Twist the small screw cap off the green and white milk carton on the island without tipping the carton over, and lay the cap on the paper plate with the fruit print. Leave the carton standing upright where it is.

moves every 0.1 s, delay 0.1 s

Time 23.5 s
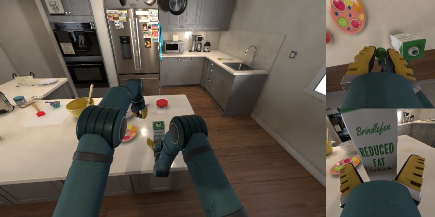C534 R494649391492500600600500508087e518569325 L466612404503598517597502474020e463553312

R503500485e496495497 L469518512509496499500
R503499484 L469520514509495499500
R503499485 L470521516509495498500
R504499486 L472523517509496498500
R505499486 L473525517509496498500
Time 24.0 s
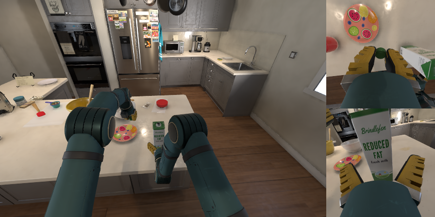C534 R496649383492500600600500508087e517567324 L449623412504594533598502483020e455555314

R505498486 L474528516508496499500
R505498486 L474529515508496499500
R505498487 L478531515508496498500
R506498487 L481533515507496498500
R507497488 L484533513506497499500
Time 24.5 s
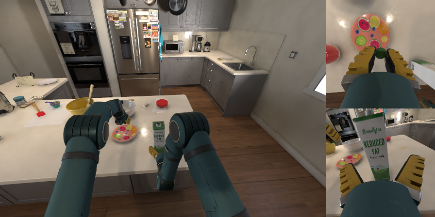C534 R498648376492500600600500508087e518565323 L436638420504589546600501490020e447564319

R508496489 L487532512505498499500
R508495489 L488533512504498499500
R508496490 L489533512503499500500
R508496492 L492531510502499500500
R507497493500501500500 L495527508
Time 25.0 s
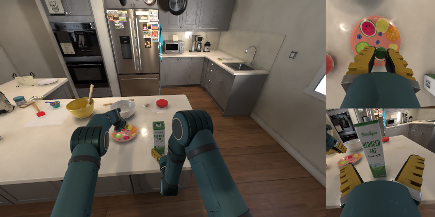C534 R503645370492500600600500508087e520562322 L429656427503585552600500494020e442580324

R505497494 L498522506
R504498495 L499519504
R504498496 L500514503
R503499497 L499510501
hold
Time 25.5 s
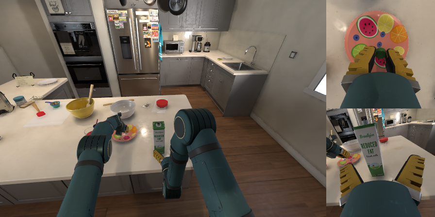C534 R505644367493500600600500507087e521561322 L428666429503585553600500494020e441592327

L500502500
hold
R500500500
hold
hold
L499504501
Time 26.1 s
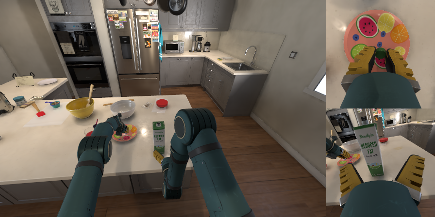C534 R505644367493500600600500507087e521561322 L428667429503585553600500494020e441593327

L499509501
L499512501
L500512502
L500512502
L499511501
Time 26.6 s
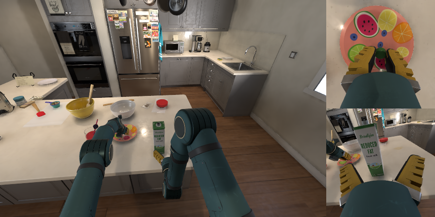C534 R505644367493500600600500507087e521561322 L428672430503585553600500494020e441598327

L499509501
L500506502
L501505501
L500503500
L500503500
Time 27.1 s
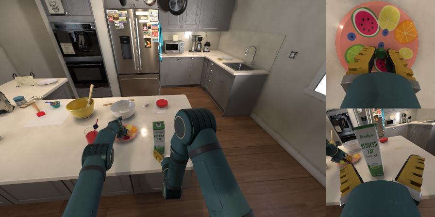C534 R505644367493500600600500507087e521561322 L428675431503585553600500494020e440603327

hold
hold
L500502500500500500529
L500501499
hold
L500501500
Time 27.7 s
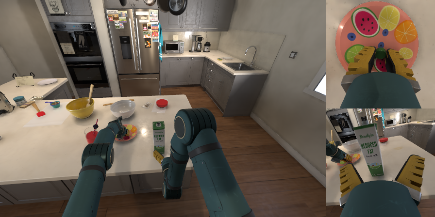C534 R505644367493500600600500507087e521561322 L428675431503585553600500494020e440603327

hold
L500499500
hold
hold
hold
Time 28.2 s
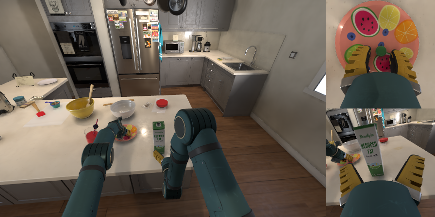C534 R505644367493500600600500507087e521561322 L428675431503585553600500494044e440603327

L500496499
L500490498
L500484496
L500481493
L500476491
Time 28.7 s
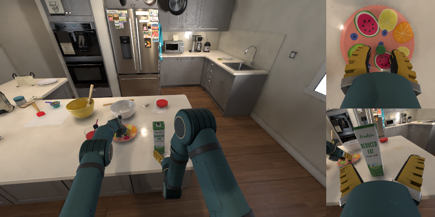C534 R505644367493500600600500507087e521561322 L428670429503585553600500494044e440597327

L501472489
L502469487
L502469484
L502470482
L502470479
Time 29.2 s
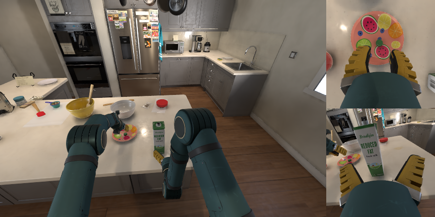C534 R505644367493500600600500507087e521561322 L428655422503585553600500494044e441577323

L503472476
L504473475
L504478477
L503482480
L502486484
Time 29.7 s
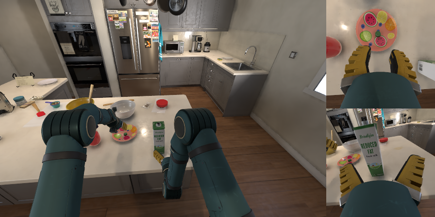C534 R505644367493500600600500507087e521561322 L430641410503585553600500494044e441557314

L501490489
L501494494
Le495499498
hold
hold
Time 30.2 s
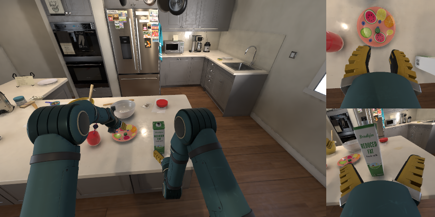C534 R505644367493500600600500507087e521561322 L431637406503585553600500494044e440550310

L500500500
hold
hold
hold
hold
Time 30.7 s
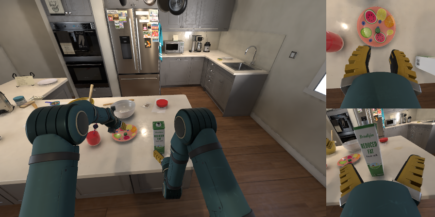C534 R505644367493500600600500507087e521561321 L431637406503585553600500494044e440550310

hold
hold
hold
hold
hold
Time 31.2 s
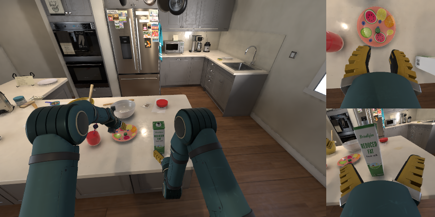C534 R505644367493500600600500507087e521561322 L431637406503585553600500494044e440550310

done
